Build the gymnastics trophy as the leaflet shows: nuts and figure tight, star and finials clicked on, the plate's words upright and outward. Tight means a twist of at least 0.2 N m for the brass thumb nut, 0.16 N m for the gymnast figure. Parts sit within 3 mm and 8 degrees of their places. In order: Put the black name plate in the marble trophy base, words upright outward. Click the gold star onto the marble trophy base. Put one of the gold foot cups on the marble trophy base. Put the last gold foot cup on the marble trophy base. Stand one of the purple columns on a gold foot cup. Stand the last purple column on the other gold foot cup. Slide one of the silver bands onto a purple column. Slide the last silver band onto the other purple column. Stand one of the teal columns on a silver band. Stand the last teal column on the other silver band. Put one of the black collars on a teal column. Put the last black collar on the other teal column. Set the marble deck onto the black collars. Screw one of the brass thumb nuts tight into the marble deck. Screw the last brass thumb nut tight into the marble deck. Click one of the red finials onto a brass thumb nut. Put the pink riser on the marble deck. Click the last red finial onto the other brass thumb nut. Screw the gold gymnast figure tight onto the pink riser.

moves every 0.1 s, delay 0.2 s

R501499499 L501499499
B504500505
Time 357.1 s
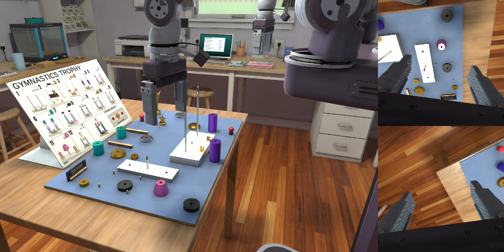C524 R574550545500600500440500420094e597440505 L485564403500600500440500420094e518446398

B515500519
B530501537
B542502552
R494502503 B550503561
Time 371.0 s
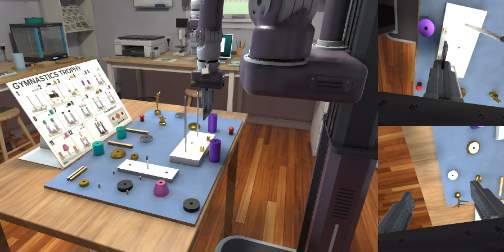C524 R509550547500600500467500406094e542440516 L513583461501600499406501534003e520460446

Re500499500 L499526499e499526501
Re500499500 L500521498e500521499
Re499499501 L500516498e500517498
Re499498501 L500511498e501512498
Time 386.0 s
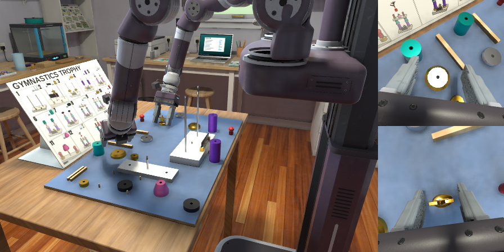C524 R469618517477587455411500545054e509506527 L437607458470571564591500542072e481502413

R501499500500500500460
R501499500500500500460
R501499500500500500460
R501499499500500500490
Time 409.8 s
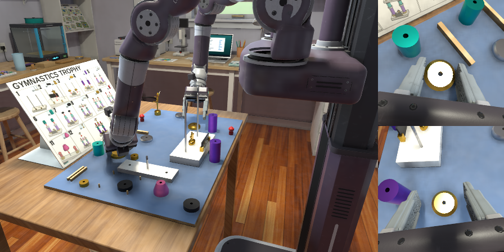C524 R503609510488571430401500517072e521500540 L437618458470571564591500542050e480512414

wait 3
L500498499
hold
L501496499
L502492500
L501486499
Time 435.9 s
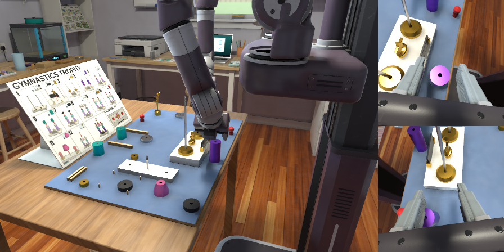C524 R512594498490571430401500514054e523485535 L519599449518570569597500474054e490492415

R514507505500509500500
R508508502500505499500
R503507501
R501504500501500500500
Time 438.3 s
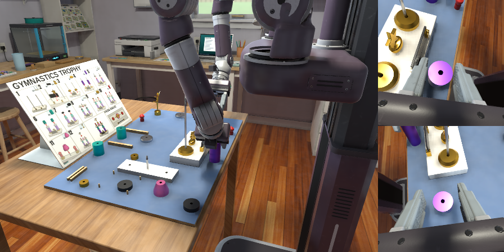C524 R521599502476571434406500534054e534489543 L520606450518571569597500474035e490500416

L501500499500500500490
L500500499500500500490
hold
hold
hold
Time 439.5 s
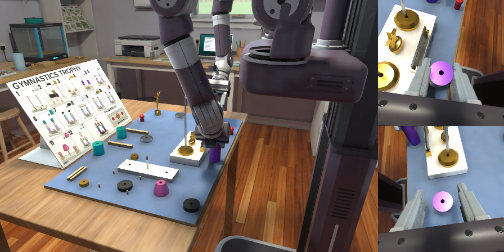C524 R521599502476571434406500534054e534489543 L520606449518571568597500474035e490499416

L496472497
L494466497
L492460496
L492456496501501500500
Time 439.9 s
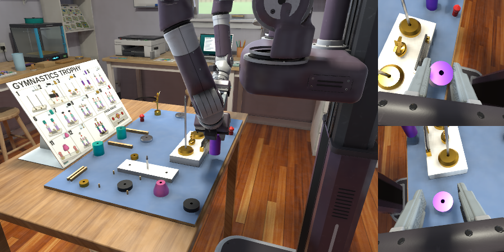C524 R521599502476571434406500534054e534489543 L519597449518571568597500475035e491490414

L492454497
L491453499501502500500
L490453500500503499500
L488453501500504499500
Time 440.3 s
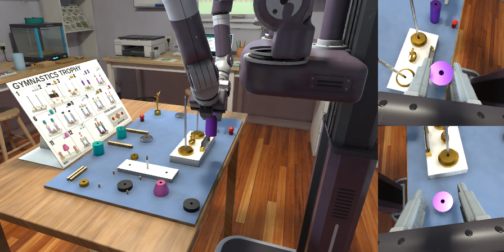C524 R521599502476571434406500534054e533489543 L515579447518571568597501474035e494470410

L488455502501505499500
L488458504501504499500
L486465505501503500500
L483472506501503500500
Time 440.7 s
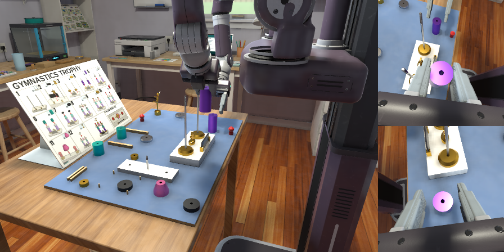C524 R521599502476571434406500534054e533489543 L510560448521571567595500470035e501450407

L480482507
L479491508
L481498507
L485501504
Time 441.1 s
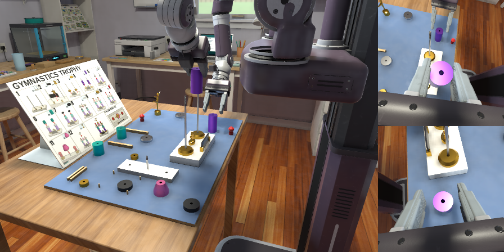C524 R521599502476571434406500534054e533489543 L503548450524571566594500466035e506441407

L491504502
L496506500
L499506500
L500504500
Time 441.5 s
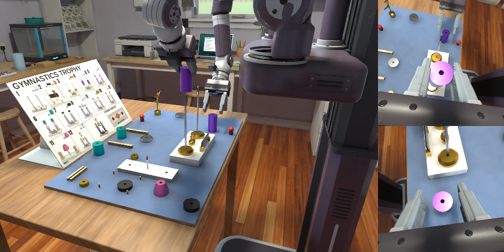C524 R521599502476571434406500534054e534489543 L497549453524571567594500466035e503442408

L501503499
hold
hold
hold
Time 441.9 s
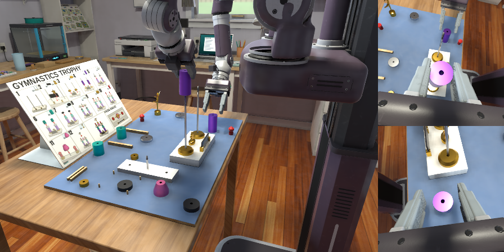C524 R521599502476571434406500534054e534489543 L496551453524571567594500466035e501444409

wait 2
L500500498
L500501498
L501502498
L501503498
L500504499
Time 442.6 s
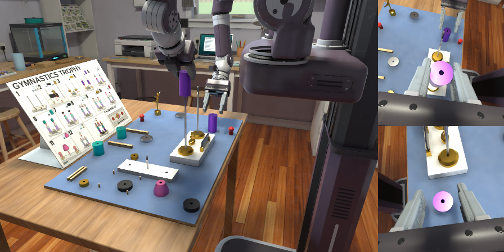C524 R521599502476571434406500534054e534489543 L496552453524571567594500466035e500444408

L500504499
L501503499
L501503499
L501503499
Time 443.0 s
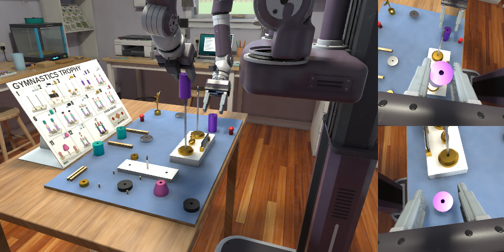C524 R521599502476571434406500534054e534489543 L496553452524571567594500466035e499446409

hold
hold
hold
L501500499
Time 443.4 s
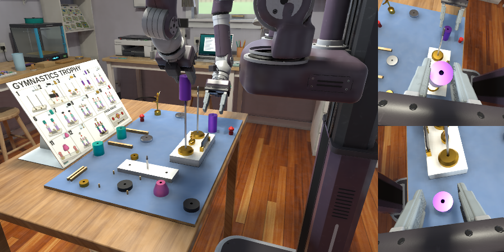C524 R521599502476571434406500534054e534489543 L496555452524571567594500466035e498447409

L502501499
L502504499
L501508499
L501513499
L500518499
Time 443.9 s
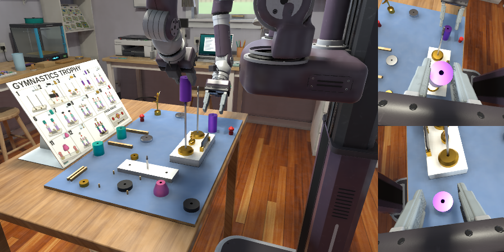C524 R521599502476571434406500534054e534489543 L497556452524571567594500466035e498448409

L500521499
L501523499
L501524499
L501524498
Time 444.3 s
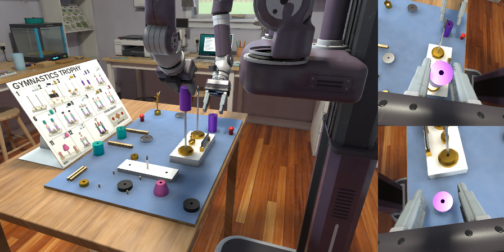C524 R521599502476571434406500534054e534489543 L496563453524570567594500466035e493454410

Re500500499 L501524498e485523504
Re498500503 L501525499
L501525499
L502525499
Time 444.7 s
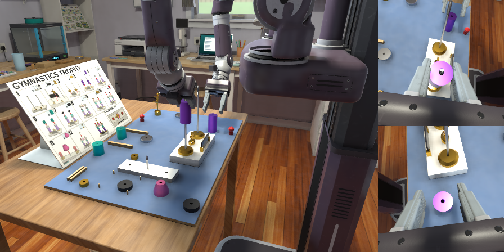C524 R521599502476571434406500534054e534489543 L496574453524570567594500466035e487464412

L502525499
L502525499
L502523499
L502521499
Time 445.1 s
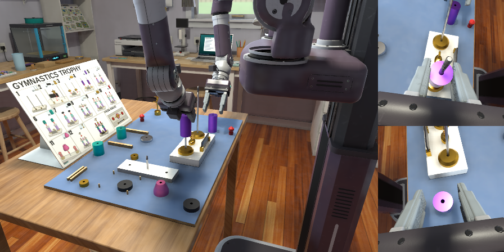C524 R521599502476571434406500534054e533489544 L496585453524570567594500466035e482475413

L502516499
L502511499
L502508499
L502506499
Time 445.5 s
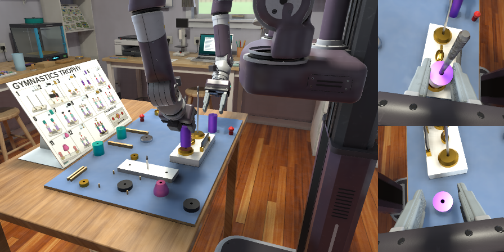C524 R521599502476571434406500534054e533489544 L496594453524570567594500466035e480484414

L502504499
hold
hold
L502501499500500500514
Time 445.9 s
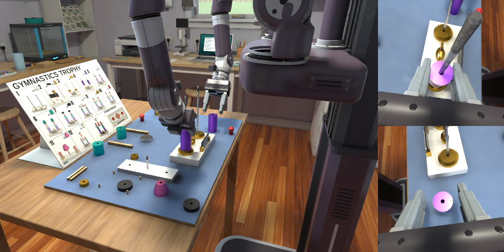C524 R521599502476571434406500534054e533489544 L496597453524570567594500466035e479487414

hold
L501500500
hold
hold
L500498499
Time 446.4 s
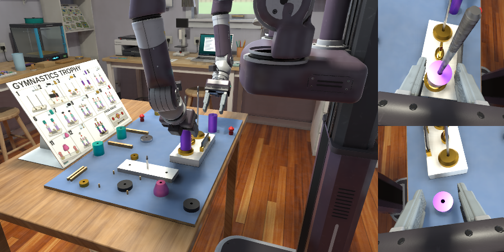C524 R521599502476571434406500534054e533489544 L497597453524570567594500466049e479487414

L500497498
L499495496
L498493493
L495491488
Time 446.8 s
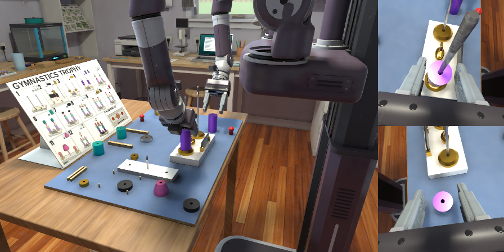C524 R521599502476571434406500534054e533489544 L497596452524571567594500466049e479487414

L492491484
L487491481
L482492482500499500519
L476495493500497500500
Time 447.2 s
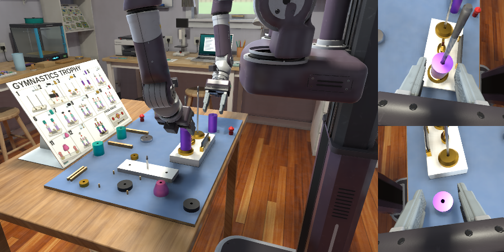C524 R521599502476571434406500534054e533489544 L494593447524570567594500466049e479484409

L470498506499494500500
L466500519499492500500
L463502527500490500500
L464504531501490500500
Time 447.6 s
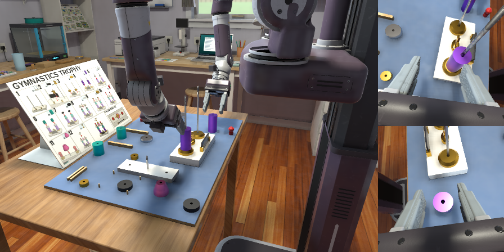C524 R521599502476571434406500534054e533489544 L482591446520571568596500472068e477481405

L467505531501490501500
L475507533500491501500
L482509536500492501500
L485511538500493501500
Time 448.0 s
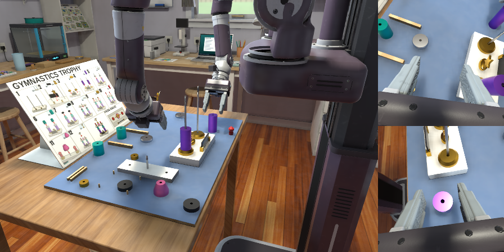C524 R521599502476571434406500534054e533489544 L468594459511571570599500485068e475485413

L487512538500494501500
L489513538501494501500
L491513536501494500500
L493516527500496500500
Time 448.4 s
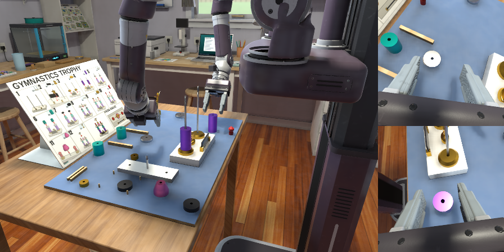C524 R521599502476571434406500534054e533489544 L462598473505571570600500493068e477491425

L495518518500497501500
L497518508
L499515502
L501510499
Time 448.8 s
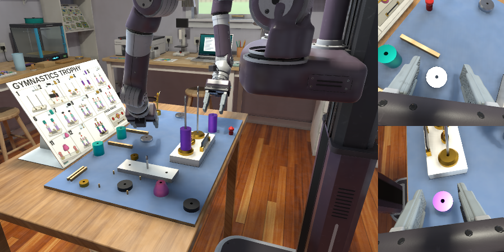C524 R521599502476571434406500534054e533489544 L458606486501571571600500499068e479499433

hold
L501501499
L501500499
hold
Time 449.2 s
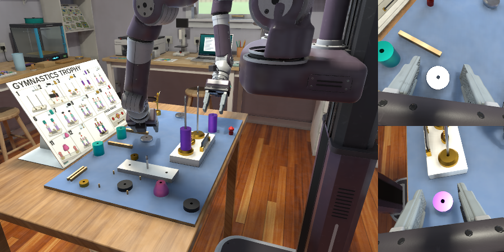C524 R521599502476571434406500534054e533489544 L458610487500571571600500500068e479504433

hold
hold
hold
L501499498
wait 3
R501500499
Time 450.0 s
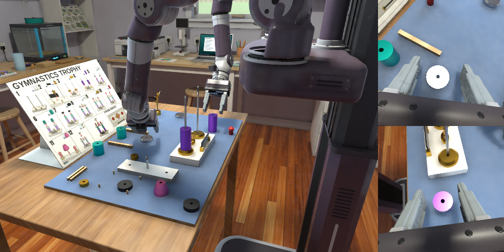C524 R521599502476571434406500534054e533489544 L458610486500571571600500500068e479504433

R501501499
R501504499
R501508498
R501510498
R501510499
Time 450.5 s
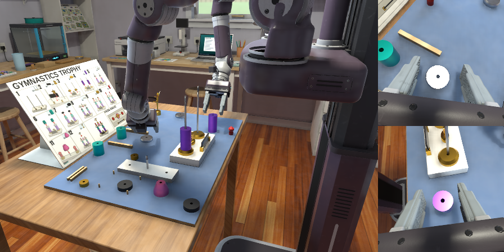C524 R521600502476571434406500534054e533490544 L458610486500571571600500500068e479504433

R501510499
R501509499
R500506499
hold
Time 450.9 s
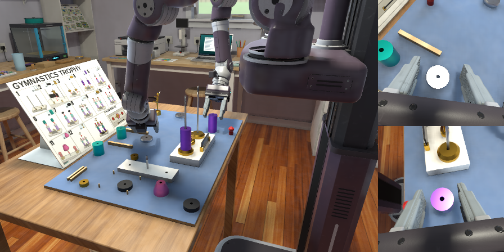C524 R521605501476571433406500534054e533495544 L458610486500571571600500500068e479504433

R501500499
R501500499500500500460
R501499499500500500460
R500499499500500500460
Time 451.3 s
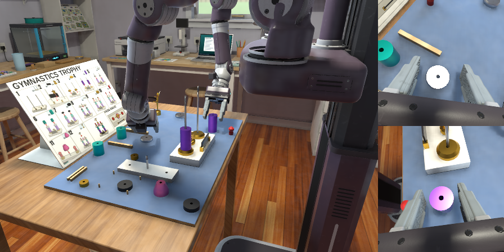C524 R521606502476571434406500534054e533496544 L458610486500571571600500500068e479504433

R500499499500500500490
R501499499500500500490
R501499499500500500490
hold
hold
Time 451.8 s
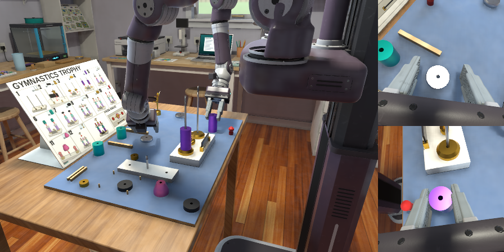C524 R521606501476571433406500534034e533496545 L458610486500571571600500500068e479504433

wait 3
R501498500
R501494499
R501490499
R500484498
R500477497
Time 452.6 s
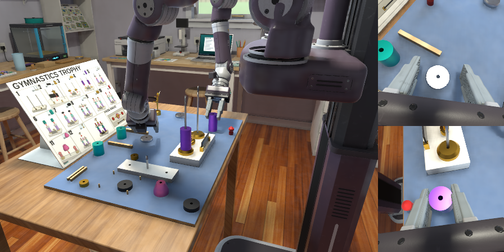C524 R521605502476571433406500534034e533496545 L458610486500571571600500500068e479504433

R500469496500500500500
R499462496
R498456495
R498453494
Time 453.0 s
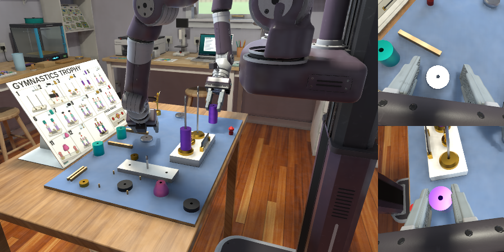C524 R521594501476571434406500534034e533486543 L458610486500571571600500500068e479504433

R495453491
R491454488
R487455484
R485456483
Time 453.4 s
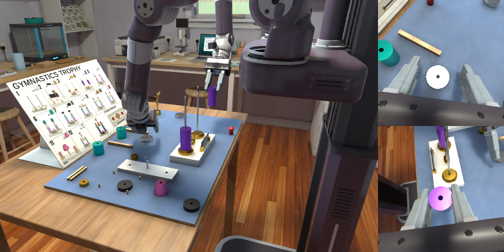C524 R519575498476571434406500534034e535467536 L458610486500571571600500500068e479504433

R484457481
R484459481
R485465480
R487473479
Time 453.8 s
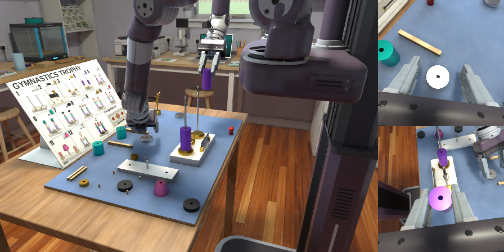C524 R514559493476571434406500534034e537450523 L458610486500571571600500500068e479504433

R490483478
R492491478
R493497480
R495501484
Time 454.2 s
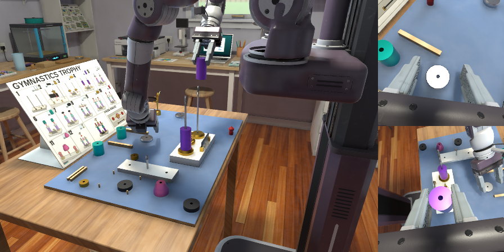C524 R507548483476571434406500534034e539441511 L458610486500571571600500500068e479504433

R498504489
R500506494
R500506497
R500505499
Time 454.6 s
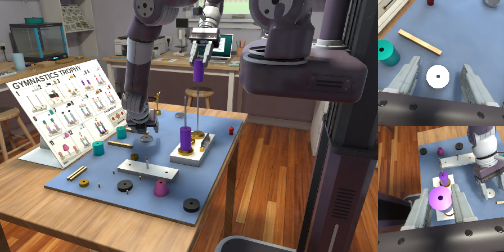C524 R505549477476571434406500534034e537441507 L458610486500571571600500500068e479504433

hold
R501501500
hold
hold
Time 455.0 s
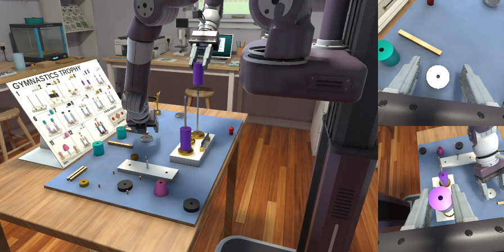C524 R505551477476571434406500534034e535443508 L458610486500571571600500500068e479504433

hold
R501499498
hold
R500499498
R500500499
R500502499
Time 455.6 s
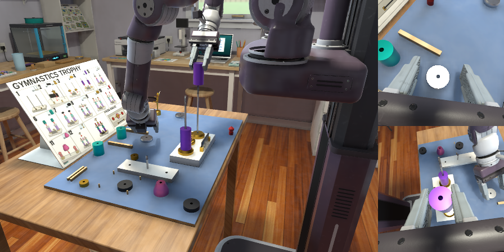C524 R505551477476571434406500534034e535443508 L458610486500571571600500500068e479504433

R501503499
R501503499
R501504499
R501504500
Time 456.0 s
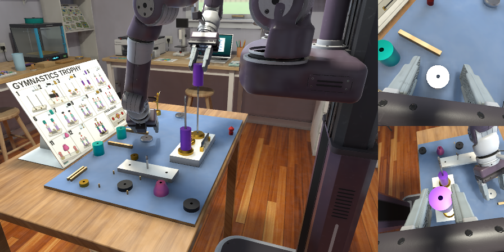C524 R505552476476571433406500534034e534444508 L458610486500571571600500500068e479504433

R501504500
hold
R500501499
hold
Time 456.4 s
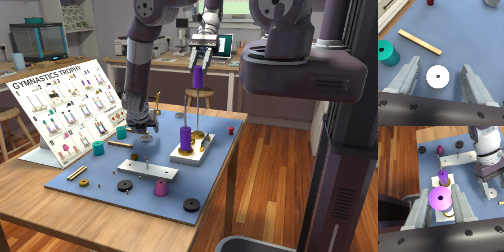C524 R505554477476571433406500534034e533445509 L458610486500571571600500500068e479504433

hold
hold
R501500500
R502501500
R502503500
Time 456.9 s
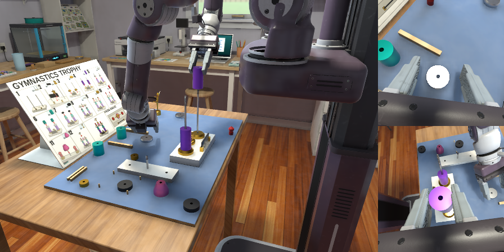C524 R505554476476571434406500534034e532446509 L458610486500571571600500500068e479504433

R501507500
R501513499
R501518499
R501522499
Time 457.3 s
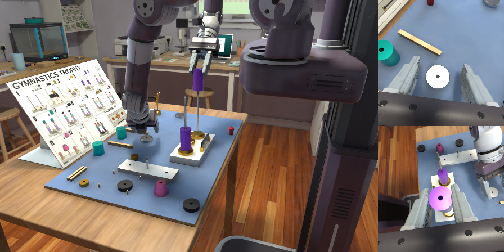C524 R505557477476571433406500534034e531447509 L458610486500571571600500500068e479504433

R501525499
R501525499
R501525500
R501524499
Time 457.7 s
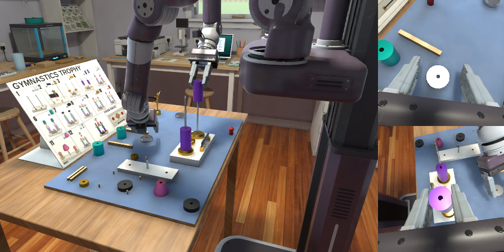C524 R505565476476570433406500534034e526456512 L458610486500571571600500500068e479504433

R501524499
R501525499
R501526499
R500525500
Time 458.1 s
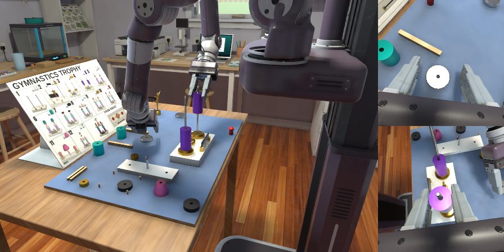C524 R505578476476570433406500534034e521466515 L458610486500571571600500500068e479504433

R500524500e490524505
R501522500e491523505
R501520500
R501515500
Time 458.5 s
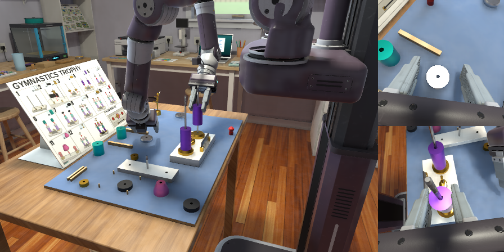C524 R505589476476570433406500534034e517478517 L458610486500571571600500500068e479504433

R501510499
R501507499
R500506500
hold
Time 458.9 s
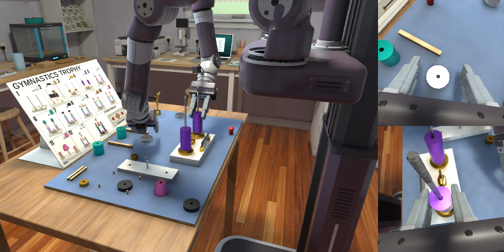C524 R505595476476571433406500534034e515485518 L458610486500571571600500500068e479504433

R500501500
hold
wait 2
R501500499500500500514
hold
